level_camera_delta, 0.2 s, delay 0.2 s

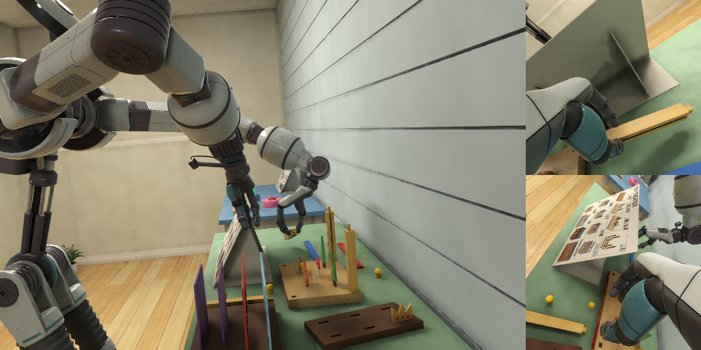R -66 258 1157, 14 97 -18, 20 15 97, 48, tips 22 24 154, 30 92 155, 5 92 155. L 77 385 1541, -1 100 -4, 99 2 15, 19, tips 22 -37 153, 30 -76 154, 6 -77 154. Base. Camera 1252, -1 11 99, 100 9 0

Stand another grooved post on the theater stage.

R500500500500500500501t500500500 L500459486466502497485t502483496i500511497m500505498 B500500500
